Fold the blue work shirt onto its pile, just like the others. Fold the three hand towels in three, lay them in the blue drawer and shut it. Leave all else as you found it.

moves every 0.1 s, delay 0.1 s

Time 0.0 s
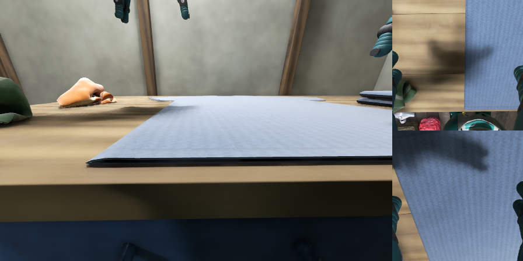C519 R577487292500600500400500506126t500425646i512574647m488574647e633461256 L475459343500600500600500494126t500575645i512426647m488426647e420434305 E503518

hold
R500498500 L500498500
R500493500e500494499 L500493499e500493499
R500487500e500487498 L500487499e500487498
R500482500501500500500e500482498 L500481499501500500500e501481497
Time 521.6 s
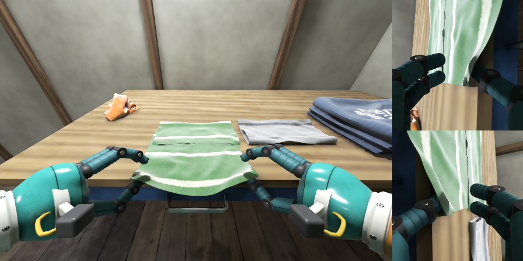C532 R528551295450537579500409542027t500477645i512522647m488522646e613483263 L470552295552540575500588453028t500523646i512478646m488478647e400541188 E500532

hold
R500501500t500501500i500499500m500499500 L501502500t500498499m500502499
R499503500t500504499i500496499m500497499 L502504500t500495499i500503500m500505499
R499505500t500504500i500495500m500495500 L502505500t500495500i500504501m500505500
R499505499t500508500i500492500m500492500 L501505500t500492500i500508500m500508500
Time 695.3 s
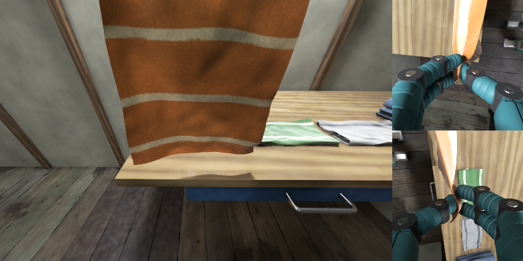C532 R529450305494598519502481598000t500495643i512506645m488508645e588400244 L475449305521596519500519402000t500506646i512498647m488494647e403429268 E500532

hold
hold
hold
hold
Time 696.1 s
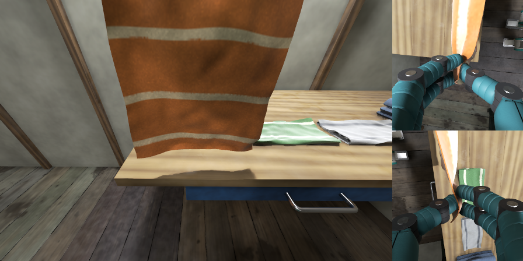C532 R529449306494598519502481598000t500495643i512506645m488508645e588399244 L475449305520596518500519402000t500506646i512498647m488494647e403428268 E500532

hold
hold
hold
hold
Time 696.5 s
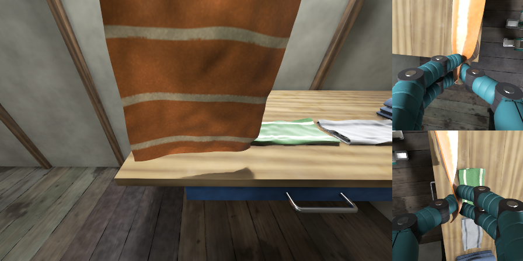C532 R529449306494598519502481598000t500495643i512506645m488508645e588399244 L475449305520596518500519402000t500506646i512498647m488494647e403428268 E500532

hold
hold
hold
hold
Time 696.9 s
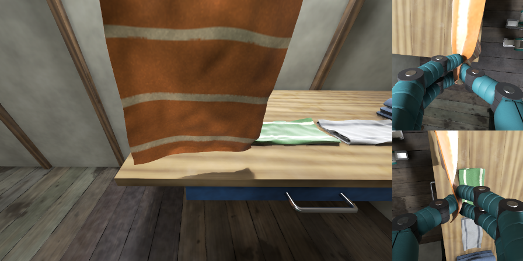C532 R529449306494598519502481598000t500495643i512506645m488508645e588399244 L475449305520596518500519402000t500506646i512498647m488494647e403428268 E500532

hold
hold
hold
hold
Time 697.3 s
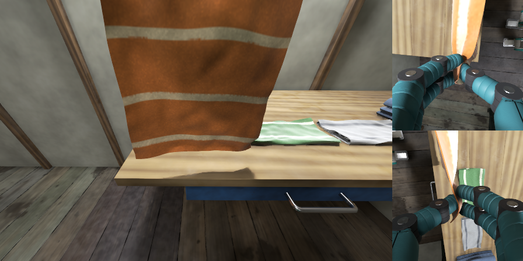C532 R529449306494598519502481598000t500495643i512506645m488508645e588399244 L475449305520596518500519402000t500506646i512498647m488494647e403428268 E500532

hold
hold
hold
hold
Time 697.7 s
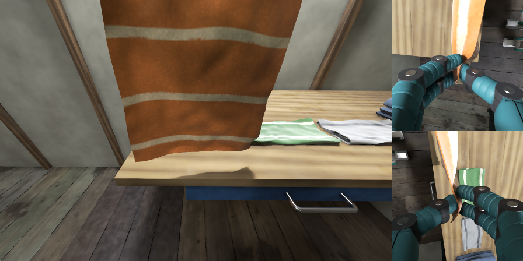C532 R529449306494598519502481598000t500495643i512506645m488508645e588399244 L475449305520596518500519402000t500506646i512498647m488494647e403428268 E500532

hold
R500500493e504502500 L500500494
R500501486e509504499 L499500488
R500501480499499500500 L499501483
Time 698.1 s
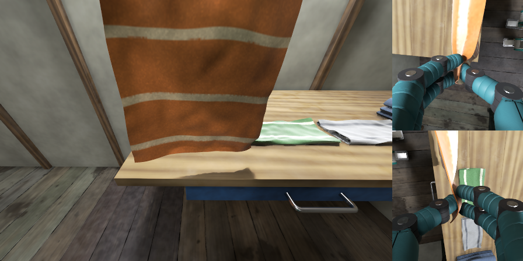C532 R529449305494598519502481598000t500495643i512506645m488508645e588399244 L475449304520596518500519402000t500506646i512498647m488494647e403428268 E500532

R500500476499499500500 L500501479
R500502476e510501494 L500503479499500499500
R500505478498500499500e511505499 L500506481498501499500
R500510480 L500511481498501500500
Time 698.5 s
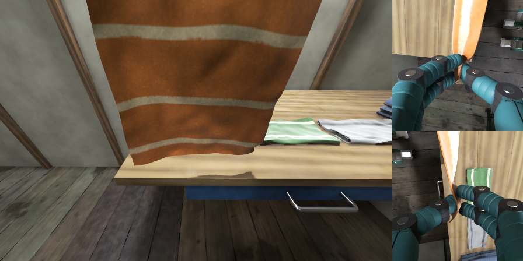C532 R529450295495598518501482598000t500495643i512506645m488508645e593401242 L475450296521596518500519402000t500506646i512498647m488494647e399428266 E500532

R500519483497500500500 L499520483497500500500
R500519487497499500500 L499520487497500500500
R500521493 L500522493
R500524499499500500500 L500524499
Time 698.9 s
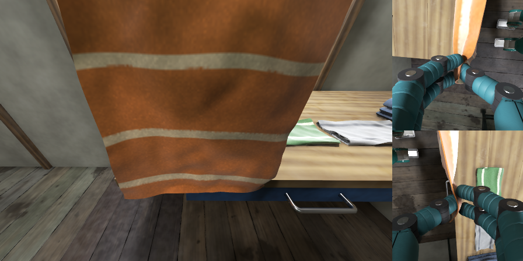C532 R529457287495599515500485599000t500495643i512506645m488508645e597403241 L475457289521597515499515401000t500506646i512498647m488494647e396431264 E500532

R500524504 L499523504
R500515510 L499515510
R500506514501500500500i500493497e496501505 L500506514501500500500
R500502520e494500506 L500502520
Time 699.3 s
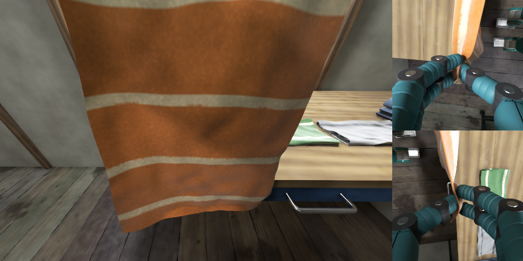C532 R529466289495599514500486599000t500495643i512506645m488508645e597406244 L475466290521597514499515401000t500506646i512498647m488494647e394435265 E500532

R500501525502500500500e493502509 L500501525502500500500
R500501528e493504511 L500501528e506502506
R500500528502500500500e492504511 L500500528502500500500
R500499525503500501500e492502508 L500499526503500500500
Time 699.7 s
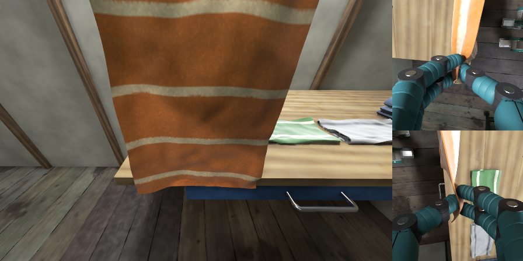C532 R529466299495599516500484599000t500495643i512506645m488508645e594406249 L475466301521597516500516401000t500506646i512498647m488494647e396436268 E500532

R500506524502500500500 L500506524502500500500
R500507524502500500500 L500507524502500500500
R500508523502500500500 L500508524502500500500
R500509522503500500500 L500510523503500500500
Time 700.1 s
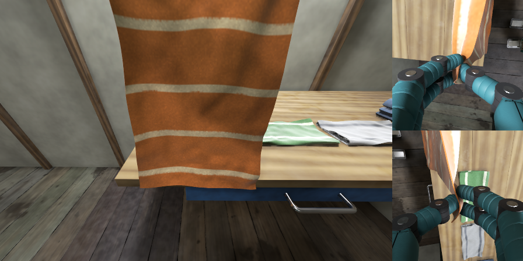C532 R529469310495598519500481598000t500495643i512506645m488508645e591409253 L475468312521596519499519402000t500506646i512498647m488494647e399438270 E500532

R499511521503500500500 L500510522503500500500
R500513521503500500500 L500511521503500500500
R500513521503500500500e494505509 L500512520503500500500
R500513520503500500500e493504508 L500513520503500500500
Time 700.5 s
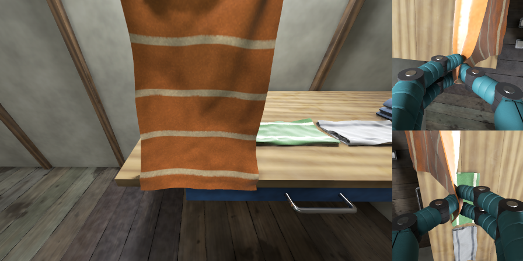C532 R529473320495597522500478597000t500495643i512506645m488508645e588412258 L475473322521595522499523403000t500506646i512498647m488494647e402442273 E500532

R500513519503500500500 L500514518503500500500
R500512518503500500500 L500512517504500500500
R501517516503500500500 L500517516503500500500
R501518517504500500500 L500518517503500500500
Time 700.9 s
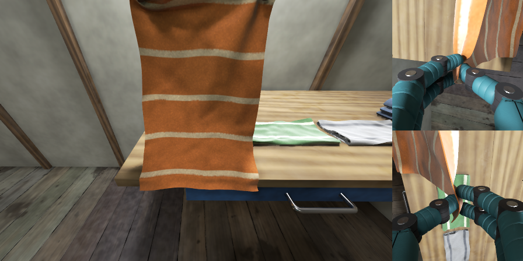C532 R529479329495596526500474597000t500495643i512506645m488508645e586414262 L475479330521594526499527404000t500506646i512498647m488494647e403445275 E500532

R500518516504500500500 L500518516504500500500
R500519515504500500500 L500519515504500500500
R500519515504500500500 L500519515504500500500
R500519515503500500500e495507507 L500520515503500500500
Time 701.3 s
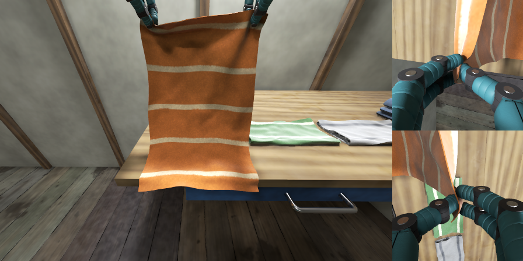C532 R530487336495595531500469595000t500495643i512506645m488508645e585418266 L475487337521593531499532405000t500506646i512498647m488494647e404449276 E500532

R500519515503500500500 L500521516503500500500
R500519516504500500500 L500520516504500500500
R500519516504500500500 L500518515504500500500
R501519515503500500500 L500517515503500500500
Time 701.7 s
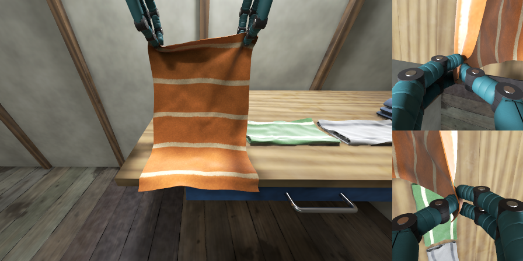C532 R530495343496593536500464593000t500495643i512506645m488508645e582422270 L475496344521591536499537407000t500506646i512498647m488494647e405454278 E500532

R500518516503500500500 L500518515503500500500
R500518516504500500500 L501518515504500500500
R500518516504500500500 L500518515504500500500
R500518516503500500500e492510507 L500518516503500500500
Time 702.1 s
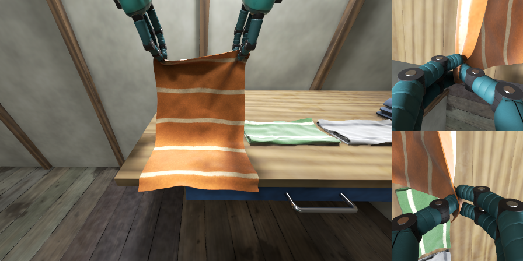C532 R529503349496592540500460592000t500495643i512506645m488508645e580427274 L475502350521590539499540408000t500506646i512498647m488494647e407459279 E500532

R500519515503500500500 L500518516503500500500
R500518516504500500500 L499518516504500500500
R500519515504500500500 L499519515504500500500
R500518515504500500500 L499518516504500500500
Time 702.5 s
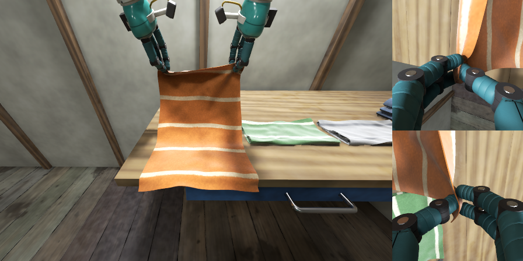C532 R530512357496589545500455589000t500495643i512506645m488508645e577433277 L475512358521587544499545411000t500506646i512498647m488494647e409464281 E500532

R500518515503500500500 L500518516504500500500
R500519515503500500500 L500519515504500500500
R500519515504500500500 L500519515504500500500
R501519515504500500500 L500519515503500500500
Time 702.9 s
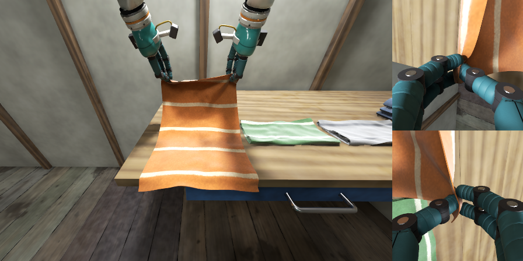C532 R530520364496587549500451587000t500495643i512506645m488508645e574440281 L475520366521585549499550414000t500506646i512498647m488494647e412469282 E500532

R500518514504500500500e491513506 L500518515503500500500
R500515511503500500500e492510504 L500514511503500500500
R500510508502500500500 L499510507
R500504504 L500504504502500500500
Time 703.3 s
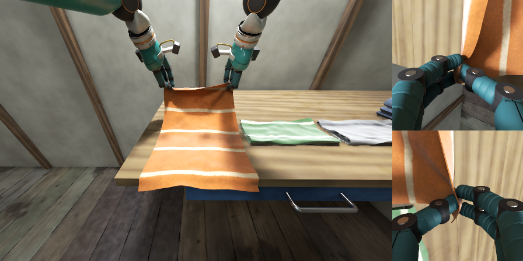C532 R530528370496584553500447585000t500495643i512506645m488508645e570446283 L475527372521583552499554416000t500506646i512498647m488494647e416473283 E500532

hold
hold
hold
hold
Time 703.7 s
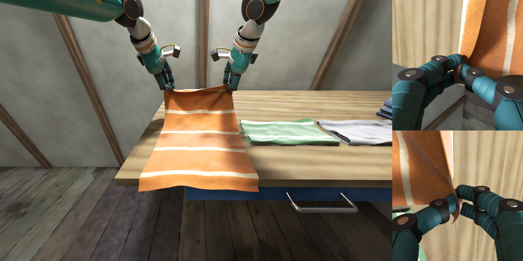C532 R530529371496584554500446584000t500495643i512506645m488508645e570447283 L475528373521582554499555417000t500506646i512498647m488494647e416474283 E500532

hold
hold
R500500499 L500500499
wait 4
R501503491499500501500 L500504490498500500500
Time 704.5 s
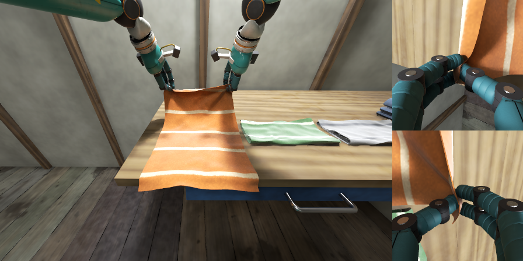C532 R530529371496584554500446584000t500495643i512506645m488508645e570447283 L475528372521582554499555417000t500506646i512498647m488494647e416474283 E500532

R501506482497500501500 L500507479497499500500
R500509472496501500500 L500511468496500500500
R500512463495501500500e507485494 L501514460495500499500
R499516458495500500500e507485494 L501517458495500499500
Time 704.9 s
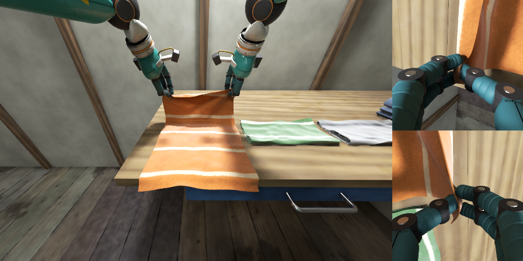C532 R530532361496586551501449586000t500495643i512506645m488508645e572444282 L475532362521584550500551414000t500506646i512498647m488494647e411475281 E500532

R499518459496500500500 L501518460496500500500
R500525461496500500500e513505499 L500526462496500500500
R501528467e513512501 L500528467497500500500
R501526476498500500500 L500525476497500500500
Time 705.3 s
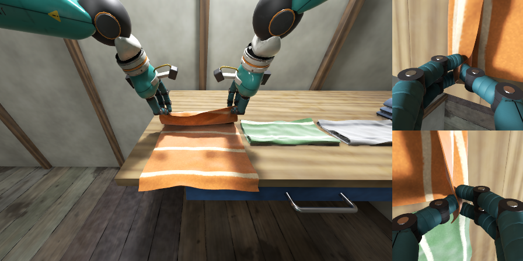C532 R530540346496589546501454589000t500495643i512506645m488508645e576441281 L475540346521586546500547412000t500506646i512498647m488494647e403478277 E500532

R499518485498500500500 L500518485
R499509493 L500509493
R500504498 L500504498
hold
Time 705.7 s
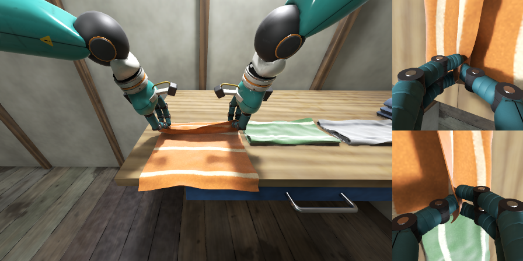C532 R530548338496590544501456590000t500495643i512506645m488508645e578445281 L475548338521588543500544410000t500506646i512498647m488494647e400482275 E500532

hold
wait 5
R500504497499500500500 L500504497499500500500
R500509495499499500500 L500509495
R500512494498499500500 L500511494498501501500
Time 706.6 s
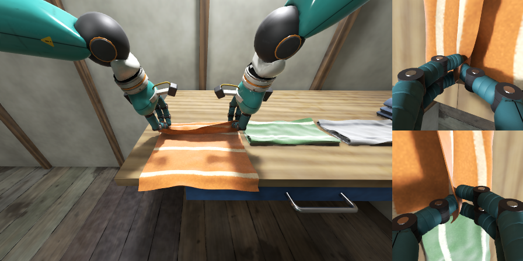C532 R530549338496590544501456590000t500495643i512506645m488508645e578446281 L475549338521588543500544410000t500506646i512498647m488494647e400482275 E500532

R500510494 L500509495
R500506497 L500505497
R500502499
hold
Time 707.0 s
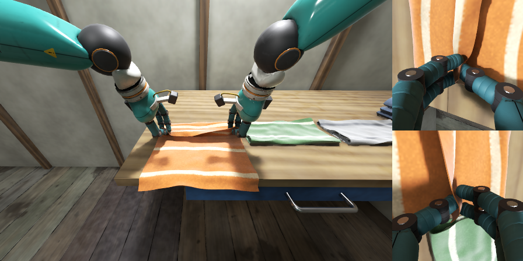C532 R530553335495591542500458591000t500495643i512506645m488508645e578448282 L475553336521589541499542409000t500506646i512498647m488494647e400484275 E500532

hold
L499501500
Li500510495
Rt500504498i500497498m500496498 Lt500491495i500505496m500507496
R500499500t500496500i500503500m500502500 L500499500t500497498i500499499m500502499
